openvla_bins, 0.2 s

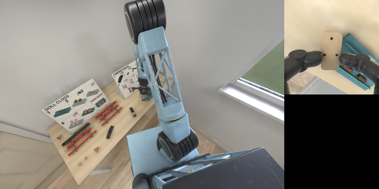R 15 14 1018, 0 52 86, 2 -86 52, 26, tips 0 -27 158, 30 111 167, 0 22 160, -30 111 167. Base. Camera 906, 0 -59 -81

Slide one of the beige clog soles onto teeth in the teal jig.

137 123 132 128 156 166 19 128 128 128 128 128 128 128 128 128 128 128 128 128 128 128
